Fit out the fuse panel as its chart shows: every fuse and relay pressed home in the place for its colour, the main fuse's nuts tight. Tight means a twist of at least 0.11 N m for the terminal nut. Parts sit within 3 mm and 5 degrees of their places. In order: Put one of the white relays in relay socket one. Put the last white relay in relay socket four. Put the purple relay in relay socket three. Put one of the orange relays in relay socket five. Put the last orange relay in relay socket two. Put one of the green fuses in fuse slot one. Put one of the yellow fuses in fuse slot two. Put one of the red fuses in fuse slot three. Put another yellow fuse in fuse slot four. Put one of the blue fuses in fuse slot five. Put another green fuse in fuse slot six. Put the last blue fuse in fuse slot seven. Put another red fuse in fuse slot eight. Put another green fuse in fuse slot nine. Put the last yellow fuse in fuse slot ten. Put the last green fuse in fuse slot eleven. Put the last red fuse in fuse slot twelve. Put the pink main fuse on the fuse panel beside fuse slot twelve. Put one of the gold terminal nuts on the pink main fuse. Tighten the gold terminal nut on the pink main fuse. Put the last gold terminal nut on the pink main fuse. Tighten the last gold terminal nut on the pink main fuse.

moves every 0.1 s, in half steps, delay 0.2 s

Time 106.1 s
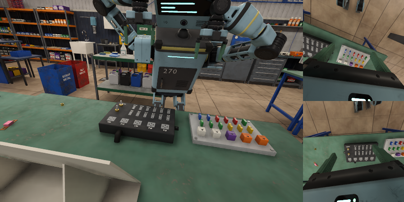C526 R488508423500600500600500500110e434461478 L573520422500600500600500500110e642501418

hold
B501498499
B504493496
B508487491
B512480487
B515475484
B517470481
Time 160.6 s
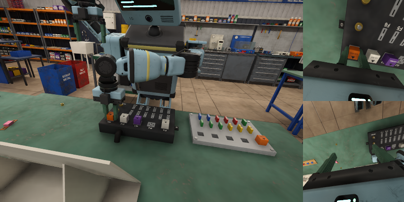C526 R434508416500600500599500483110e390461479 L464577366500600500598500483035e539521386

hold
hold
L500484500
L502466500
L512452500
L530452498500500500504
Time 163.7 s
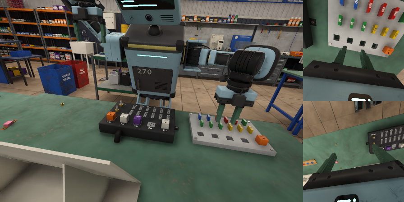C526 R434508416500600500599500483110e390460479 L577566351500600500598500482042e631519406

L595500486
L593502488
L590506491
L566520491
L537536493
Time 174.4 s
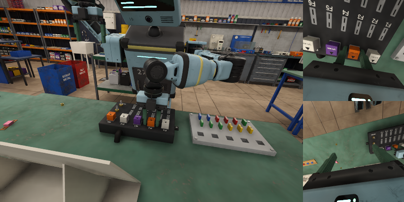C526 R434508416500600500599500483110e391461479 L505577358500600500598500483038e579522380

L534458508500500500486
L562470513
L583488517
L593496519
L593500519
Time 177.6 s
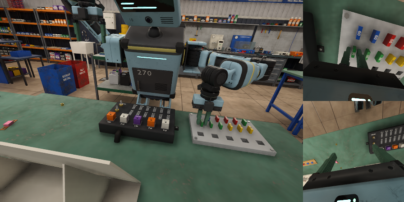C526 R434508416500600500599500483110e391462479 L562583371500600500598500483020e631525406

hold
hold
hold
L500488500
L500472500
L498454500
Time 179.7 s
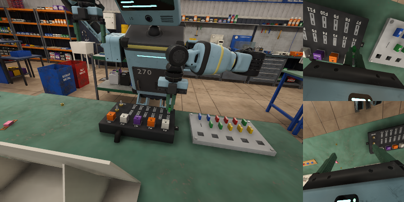C526 R434508416500600500599500483110e390461479 L524567372500600500598500482008e600517386

hold
hold
hold
L500502500
L500506498
L499510496
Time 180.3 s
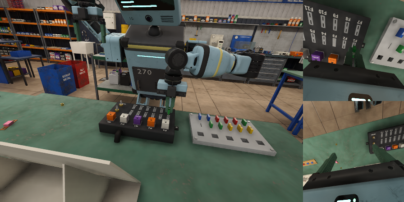C526 R434508416500600500599500483110e390461479 L524569371500600500598500482008e600518386

L500512498
L500512500
L502512500
L502510498
L500510500
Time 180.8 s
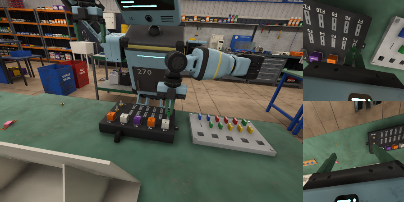C526 R434508416500600500599500483110e390461479 L524572371500600500598500482008e600520385

L500510500
hold
L500504500
hold
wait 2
L500504500
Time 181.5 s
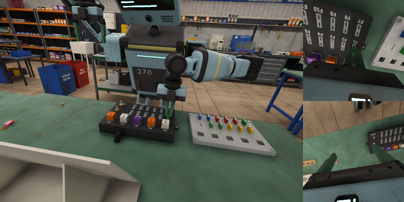C526 R434508416500600500599500483110e390461479 L524574371500600500598500482008e600521385

L500508500
L500514500
L500516500
L500518500
L500520500
L500522500
L500522500
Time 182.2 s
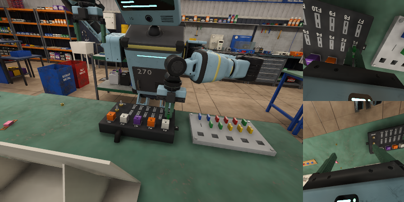C526 R434508416500600500599500483110e390461479 L524575371500600499598500482008e600522385

L500526500
L502530498
L500502498500500500500
hold
L500502498
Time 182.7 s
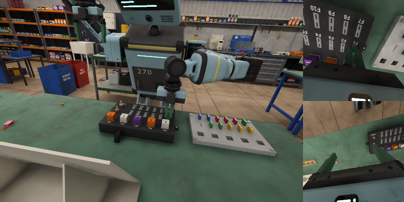C526 R434508416500600500599500483110e390460479 L524576371500600499598500482008e600522385

hold
L500502498500500500500
hold
hold
L502500498
L502498498
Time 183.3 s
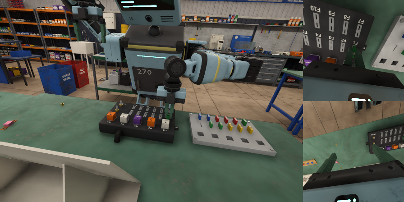C526 R434508416500600500599500483110e390461479 L524576371500600500598500482008e600522385

L502496500500498500500
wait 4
L500500500500500500500
hold
hold
hold
L500500500500500500515
L500500500500500500513
hold
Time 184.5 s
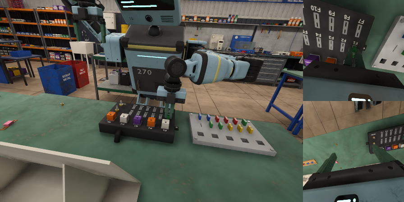C526 R434508416500600500599500483110e390461479 L524576371500600500599500483008e600522385

hold
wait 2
L500484500
L504468499
L520462498
L542466498502500500503
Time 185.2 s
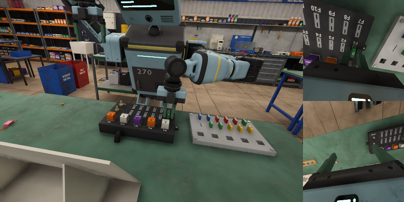C526 R434508416500600500599500483110e390461479 L524575371500600500599500483021e600522385

L566478495
L583494496
L591500497
L593500496
L591500495e567496550
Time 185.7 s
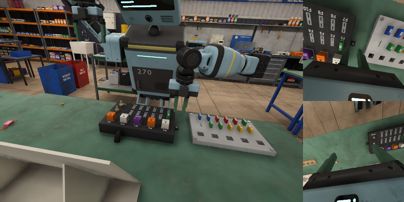C526 R434508416500600500599500483110e390461479 L537568370500600500599500483024e611519391

L590500493500500498500
L592498490
L591500488
L594500490
L592502492
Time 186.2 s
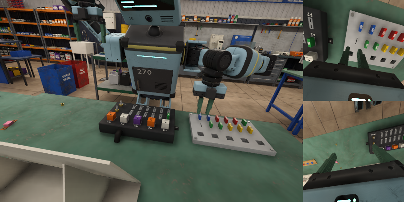C526 R434508416500600500599500483110e390461479 L562568368500600500598500483024e629520405

L593504494
L587508495
L564522496
L538536497
L516538497
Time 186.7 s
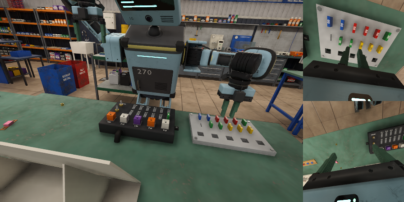C526 R434508416500600500599500483110e390461479 L586569366500600500598500483024e641522420

L504530499
L500516500
hold
hold
hold
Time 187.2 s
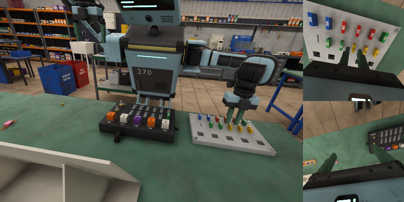C526 R434508416500600500599500483110e390461479 L592577366500600500598500483024e643524423

hold
L498506498500500500497
L497516496
L500526498
L502530500e500500500
L502524500
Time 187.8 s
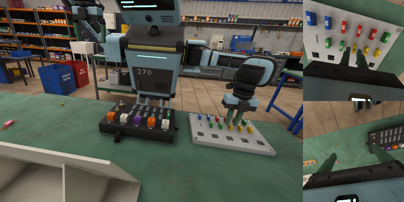C526 R434508416500600500599500483110e390461479 L591579365500600500598500483021e643524422

L500516500
hold
hold
hold
L500500500500500500479
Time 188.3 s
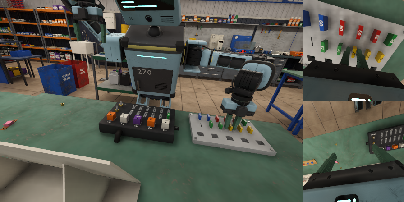C526 R434508416500600500599500483110e390461479 L591584366500600500599500483021e643524423

hold
hold
hold
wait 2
L500486500
L500470500
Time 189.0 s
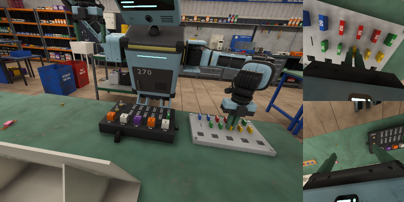C526 R434508416500600500599500483110e390461479 L591584366500600500599500483008e643524423

L500454500
L496444501
L486434501
L470434502
L446454504
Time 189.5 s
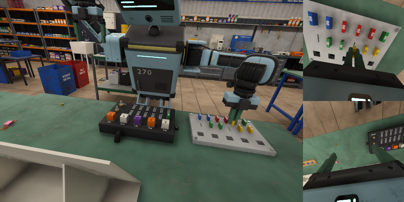C526 R434508416500600500599500483110e390461479 L591575366500600500599500483008e643523423

L424478507e471486455
L414494507
L412498507
L414500508
L414500507
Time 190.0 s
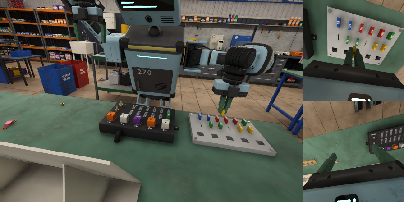C526 R434508416500600500599500483110e391461479 L576564367501600500599499483008e636519413

L412500507
L410502509e443492450
L412502509
L416500508
L414500508
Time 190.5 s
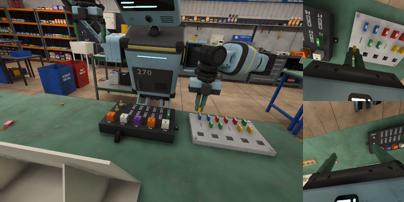C526 R434508416500600500599500483110e391461479 L552565369501600500598499483008e622518398

L412500509
L409500505
L411500505e423490468
L426506506
L446514506
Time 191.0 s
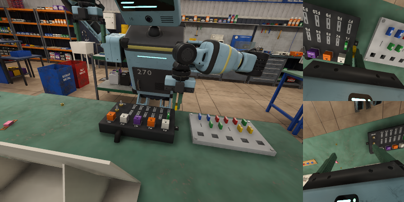C526 R434508416500600500599500483110e391461479 L528565371501600500599499483008e603517387

L470524504
L490524500
L500516498
L502506500
hold
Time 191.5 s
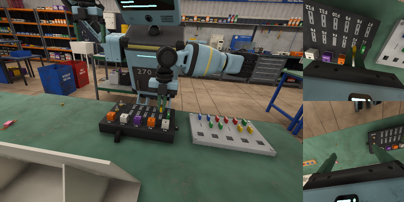C526 R434508416500600500599500483110e390460479 L516569372501600500599499483008e592518383

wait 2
L500502500
L498506498
L498510498
L498512500
L498514500
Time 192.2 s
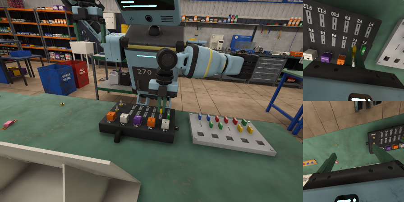C526 R434508416500600500599500483110e390461479 L516570372500600500599500483008e592519383

L498514502
L500512502
L500510500
L500512500
L500514500
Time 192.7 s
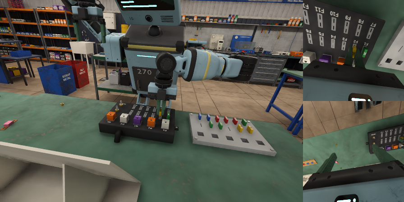C526 R434508416500600500599500483110e390461479 L515574372500600500598500483008e592521383

L498516500
L500516500
L500516500
L500518500
L498522500
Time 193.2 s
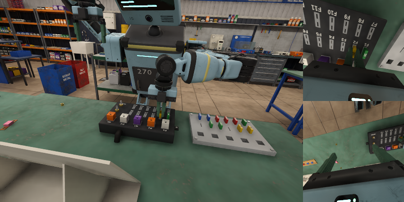C526 R434508416500600500599500483110e390460479 L516576372501600500598499483008e592522383

L498522500
L498524500
L500528500
L500502498
hold
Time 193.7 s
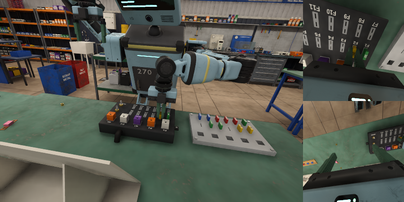C526 R434508416500600500599500483110e390460479 L516577372501600500598499483008e592523383

hold
hold
hold
hold
L498498500
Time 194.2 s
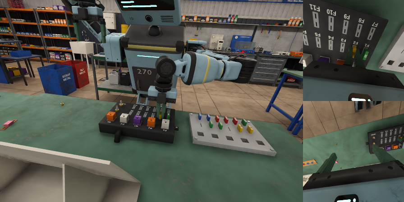C526 R434508416500600500599500483110e390461479 L516577372501600500598500483008e592523383

L498494500
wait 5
L500500500
hold
hold
hold
hold
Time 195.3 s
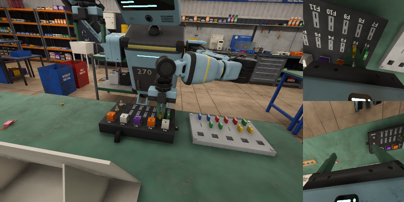C526 R434508416500600500599500483110e390460479 L516577372500600500598500483008e592523383

hold
hold
hold
L500500500500500500515
L500500500500500500513
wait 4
L500484500
L504468499
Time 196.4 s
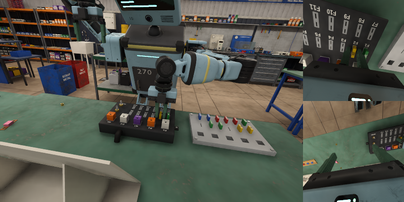C526 R434508416500600500599500483110e390461479 L516577372500600500598500483021e592523383

L519460502
L540464507500500500503
L565478510
L586494512
L594500514
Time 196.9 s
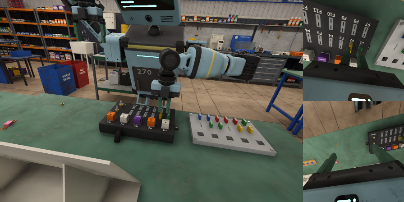C526 R434508416500600500599500483110e390461479 L520569373500600500598500483024e596519384

L594498512
L594498512e584498553
L594500512
L594498510
L592498511
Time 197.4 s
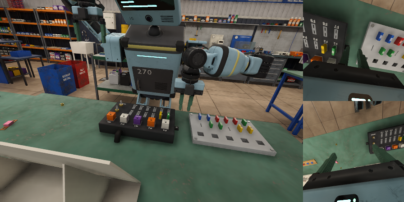C526 R434508416500600500599500483110e390460479 L544568376500600500598500483024e618520395

L592500513
L592500513
L590500513
L586504512
L565522508
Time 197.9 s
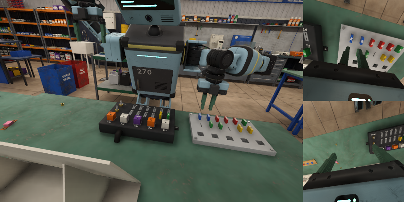C526 R434508416500600500599500483110e390460479 L569568379500600500598500483024e637521414

L537538503
L517540503
L506530501
L500516500
L500506500
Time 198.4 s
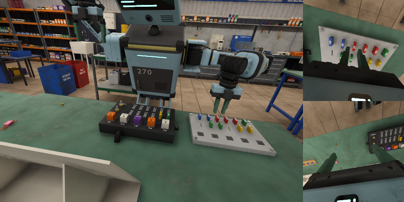C526 R434508416500600500599500483110e390460479 L584574381500600500598500483024e645523427

hold
hold
hold
L500506500500500500497
L500514498500500500507
L500524498
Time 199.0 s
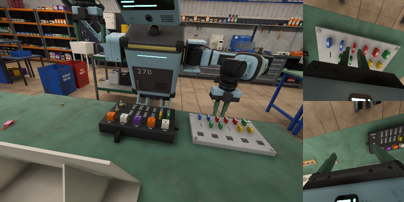C526 R434508416500600500599500483110e390460479 L584577381500600500598500483024e645523427

L500528498
L500524498
L500516500
L500508500
hold
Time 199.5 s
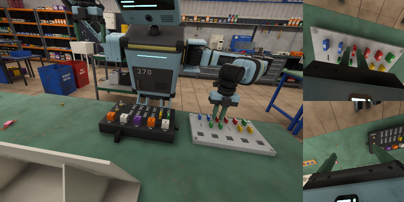C526 R434508416500600500599500483110e390460479 L584582381500600500598500483021e645525427

L500500500
hold
hold
L500500500500500500479
hold
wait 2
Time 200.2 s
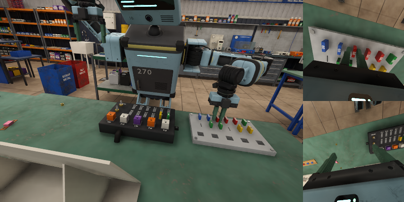C526 R434508416500600500599500483110e390460479 L584583381500600500598500483011e645525427

hold
hold
L500488500
L500472500
L500456500
L498444500e499482496
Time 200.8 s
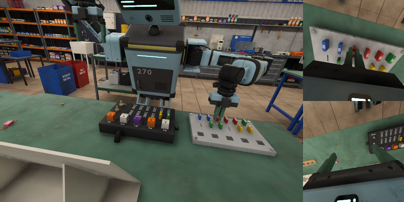C526 R434508416500600500599500483110e390460479 L584581381500600500598500483008e645525427

L485436499
L467436496
L441456491
L420480489
L411494491e447490425
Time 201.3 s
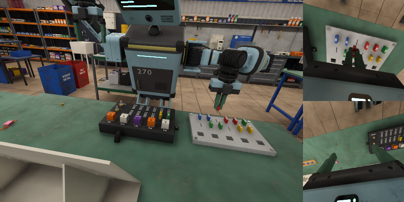C526 R434508416500600500599500483110e390460479 L579566380500600500598500483008e644521424

L409498491
L411500493
L411500493
L409500493e431490440
L407500494
